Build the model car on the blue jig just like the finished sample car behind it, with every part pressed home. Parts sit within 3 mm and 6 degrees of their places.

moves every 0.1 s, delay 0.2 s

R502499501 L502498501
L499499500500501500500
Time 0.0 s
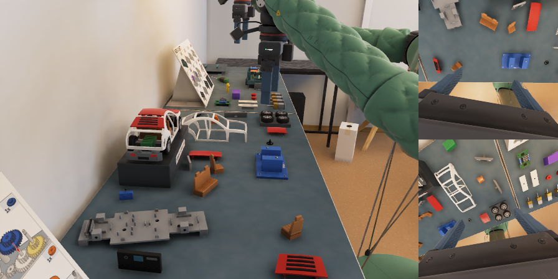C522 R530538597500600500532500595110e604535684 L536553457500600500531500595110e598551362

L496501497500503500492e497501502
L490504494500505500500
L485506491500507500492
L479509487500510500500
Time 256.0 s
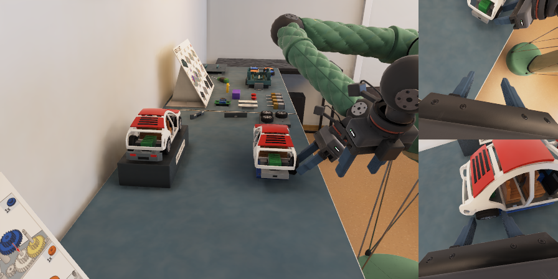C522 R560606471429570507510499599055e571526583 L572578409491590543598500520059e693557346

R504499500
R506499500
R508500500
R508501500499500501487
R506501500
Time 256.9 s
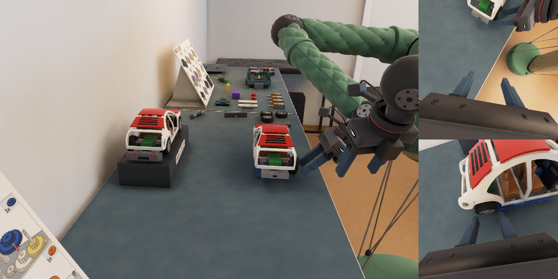C522 R563607470429570507510500600042e571526581 L572578409491590543598500520059e693557346

hold
hold
R500498500
R499498501
R498498501
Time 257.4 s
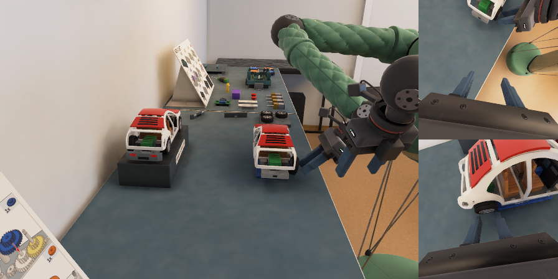C522 R563608470429570507510500600030e571526581 L572578409491590543598500520059e693557346

hold
R499498501
R500497501
R500496501
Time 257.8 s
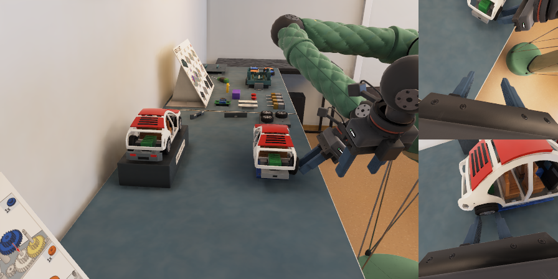C522 R562607470429570507510500600030e571526582 L572578409491590543598500520059e693557346

R499496501
R499497501
R499498501
R499498501
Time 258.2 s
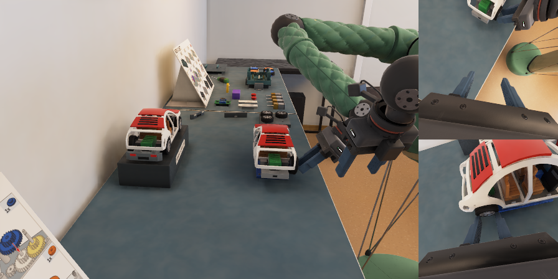C522 R562607471429570507510500600030e571526582 L572578409491590543598500520059e693557346

R499498501
R499499501
R498499501
R498500501
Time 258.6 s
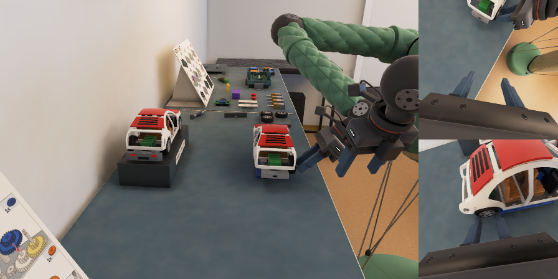C522 R561606471429570507510500600030e571525582 L572578409491590543598500520059e693557346

R497500501
hold
hold
hold
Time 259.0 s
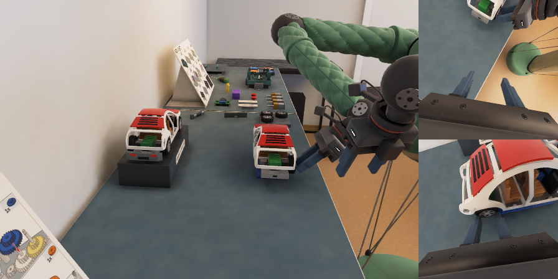C522 R561606471429570507510500600030e571525583 L572577409491590543598500520059e693557346

R500499501
R502499501
R504498500
R507497500500500500505 L502498501
R511493500
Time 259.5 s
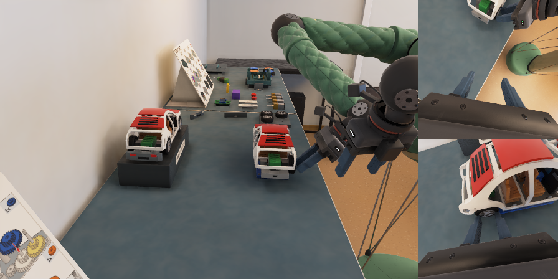C522 R561607471429570507510500599030e571525583 L572578409491590543598500520059e693557346

R515490500
R518488500
R519487502499500500500
R517487509497501498500
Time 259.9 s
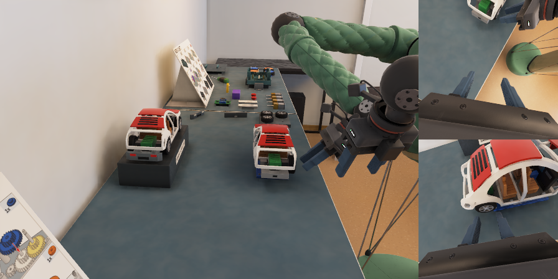C522 R565604471429570507510500599035e571524582 L572578409491590543598500520059e693557346

R513489516495502496503e498508519
R510490524493503494500
R508491530491504492500
R508490535489504491500
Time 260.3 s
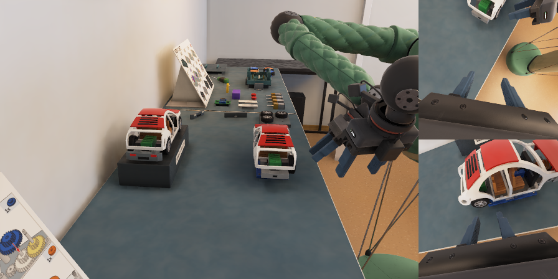C522 R572599475433574504512505599038e571524586 L572578409491590543598500520059e693557346

R509489541488505490504
R509488543488505490500
R510488543488505489500e510524564
R510488544488506488500 Le498497499
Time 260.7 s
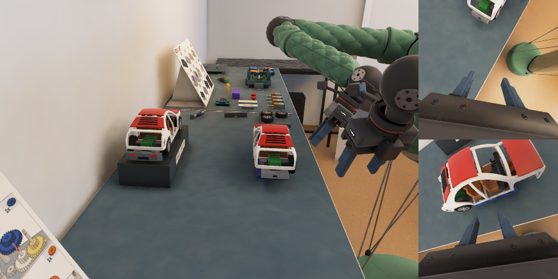C522 R575595491443582496520519596042e571529610 L572578409491590543598500520059e693557346

R510488543488506488505
R510487543489506488500
R510488544489506487500
R508488545489506487500
